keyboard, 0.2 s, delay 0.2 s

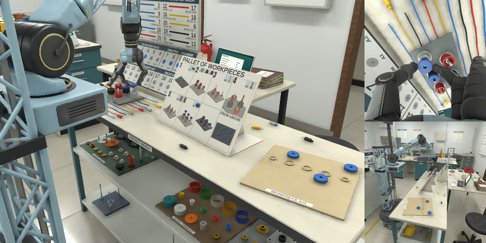R -253 472 1561, -2 100 0, -98 -2 -20, 35, tips 0 -30 176, 30 115 165, 0 28 178, -30 109 169. Base. Camera 566, 0 41 91, 100 1 0

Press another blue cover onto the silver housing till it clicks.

> f3 w1 l1 x15
